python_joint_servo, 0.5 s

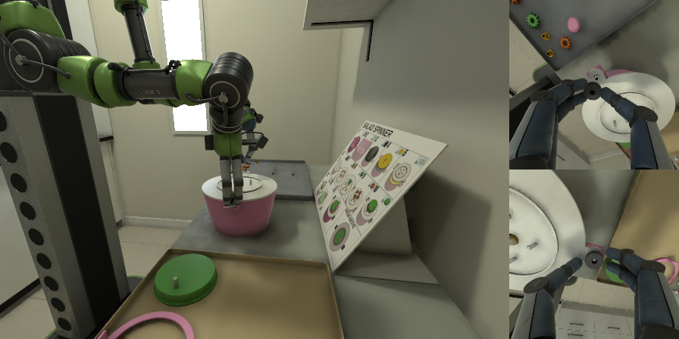R joints -4 19 71 34 -104 70, 556 -136 135, 3 -5 -100, 47 -88 6, 34, tips 0 -26 145, 12 25 146, -12 25 146. L joints -15 3 97 11 -65 161, 517 86 162, -4 3 -100, 84 -54 -6, 17, tips 0 17 145, 12 -17 146, -12 -17 146. Torso joints 800. Base. Camera 727 -580 336, -24 93 -29, 97 25 -1
right.servo_j([-0.069, 0.337, 1.236, 0.596, -1.820, 1.222])
right.gripper.move(0.034)
right.move_thumb(0.000, -0.026, 0.145)
right.move_index(0.012, 0.025, 0.146)
right.move_middle(-0.012, 0.025, 0.146)
left.servo_j([-0.263, 0.045, 1.698, 0.199, -1.127, 2.804])
left.gripper.move(0.017)
left.move_thumb(0.000, 0.017, 0.145)
left.move_index(0.012, -0.017, 0.146)
left.move_middle(-0.012, -0.017, 0.146)
torso.move(0.800)
base.move(0.000, 0.000, 0.000)

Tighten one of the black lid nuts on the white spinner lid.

left.servo_j([-0.267, 0.049, 1.682, 0.201, -1.118, 2.814])
left.gripper.move(0.002)
left.move_thumb(0.000, 0.010, 0.143)
left.move_index(0.012, -0.011, 0.145)
left.move_middle(-0.012, -0.011, 0.145)
